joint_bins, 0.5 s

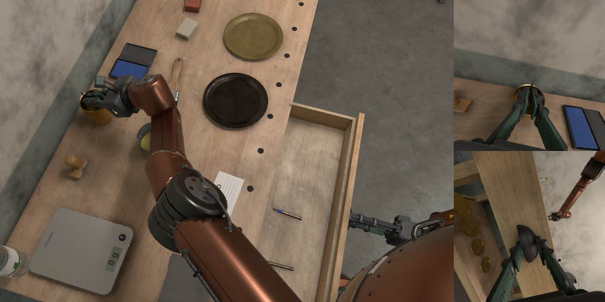R joints 9 51 -83 84 -128 -59 -107, 296 -129 48, 71 70 0, 0 0 100, 32. L joints 81 29 -121 42 54 -47 -72, 908 393 251, 63 53 -57, 64 -77 -1, 6. Torso joints 481. Camera 255 340 1113, 36 -21 -91, -48 -88 2

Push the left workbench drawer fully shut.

128 128 128 128 128 128 128 0 129 129 128 132 127 126 130 32 128
